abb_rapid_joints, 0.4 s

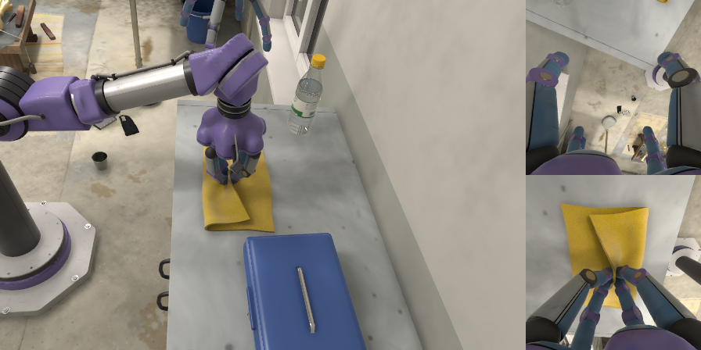R joints 48 8 64 60 -140 -83, 730 -340 944, 5 0 -100, -69 72 -4, 0, tips 0 -10 181, 14 2 182, 2 9 183, -12 -4 182. L joints 67 -21 45 52 -149 143, 737 19 1071, 0 0 -100, -41 -91 0, 195, tips 0 110 179, 110 0 179, 0 -110 179, -110 0 179. Camera 630 -854 1554, 21 63 -75, 98 -14 16
T_ROB_R: MoveAbsJ [47.7,8.0,64.0,59.6,-140.0,-83.5], vmax, fine, tool0;
T_ROB_R: g_MoveTo 0.0;
T_ROB_R: Set_thumb [0.0,-10.2,180.7];
T_ROB_R: Set_index [13.7,1.9,181.7];
T_ROB_R: Set_middle [2.2,9.3,183.4];
T_ROB_R: Set_ring [-12.0,-3.6,181.5];
T_ROB_L: MoveAbsJ [67.0,-20.7,45.2,52.4,-149.2,142.7], vmax, fine, tool0;
T_ROB_L: g_MoveTo 195.4;
T_ROB_L: Set_thumb [0.0,109.8,178.8];
T_ROB_L: Set_index [109.9,0.0,178.8];
T_ROB_L: Set_middle [0.0,-109.9,178.8];
T_ROB_L: Set_ring [-109.9,0.0,178.8];

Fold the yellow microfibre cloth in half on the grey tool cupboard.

T_ROB_R: MoveAbsJ [53.0,7.4,53.8,54.9,-135.1,-87.7], vmax, fine, tool0;
T_ROB_R: Set_thumb [0.0,18.2,161.8];
T_ROB_R: Set_index [-28.3,0.0,151.4];
T_ROB_R: Set_middle [0.0,-35.0,151.9];
T_ROB_R: Set_ring [27.6,-0.4,150.9];
T_ROB_L: MoveAbsJ [66.9,-20.7,45.2,52.5,-149.2,142.7], vmax, fine, tool0;
